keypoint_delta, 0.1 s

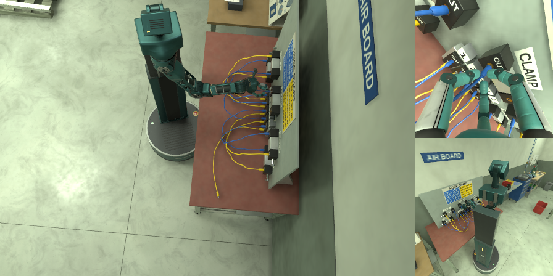R 404 1852 900, 82 58 -3, 25 -40 -88, 17, tips 0 -17 152, 14 8 153, -14 8 152. Base. Camera 2122, 3 95 30, 100 -3 0

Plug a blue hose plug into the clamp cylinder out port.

R499500500499502504501498496t500499500i501501500m499500500 B500500500
